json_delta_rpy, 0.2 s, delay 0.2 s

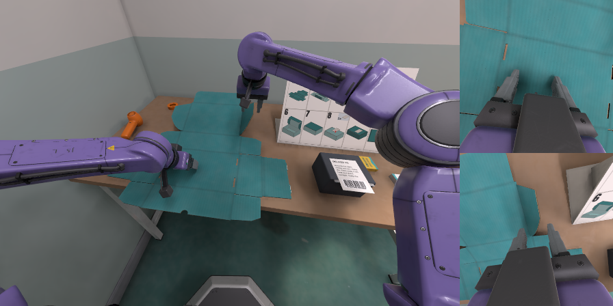R 645 -71 150, 43 -6 -90, -14 -99 1, 45. L 482 163 20, 56 -7 -82, -12 -99 0, 69. Base. Head 1 45. Camera 129 0 425, 71 1 -70, 1 -100 0

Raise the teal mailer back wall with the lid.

{"right": {"position": {"x": -0.7, "y": -14.7, "z": -16.3}, "rotation": {"roll": 6.8, "pitch": -1.0, "yaw": -0.1}, "grip": 0.05}}
